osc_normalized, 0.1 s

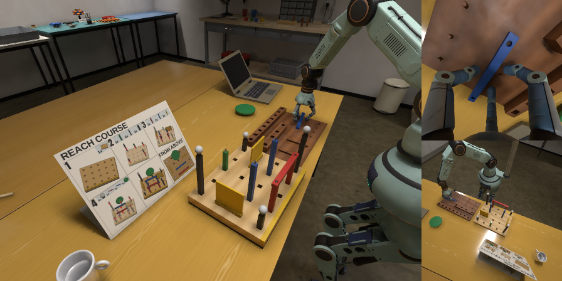R 400 -306 756, 1 0 -100, 99 12 1, 48, tips 0 -32 146, 28 17 146, -28 16 146. Base. Camera 182 848 1373, 47 -67 -58, -82 -57 -1

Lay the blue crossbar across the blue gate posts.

[0.002, 0.006, -0.024, 0.000, 0.000, 0.000, 0.31, 0.000, 0.000, 0.000, 0.000, 0.000, 0.000, 0.000, 0.000, 0.000, 0.000, 0.000, 0.000]
